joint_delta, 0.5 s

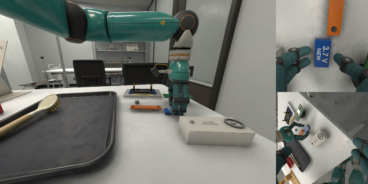R joints 155 116 -119 124 -53 58 -41, 436 -257 960, 23 60 -77, -27 -72 -64, 109, tips 0 -64 145, 12 63 146, -12 62 147. L joints 106 43 -72 95 -96 89 93, 513 41 777, 0 0 -100, 95 32 0, 42, tips 0 30 145, 12 -29 147, -12 -29 147. Torso joints 357. Base. Head 22 17. Camera 178 36 923, 88 36 -29, 38 -92 0

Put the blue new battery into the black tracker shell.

R500500500500500500500501t500500500i500500500m500499500 L494497496497493494499501t500500500i500500500 B500500500 E501500
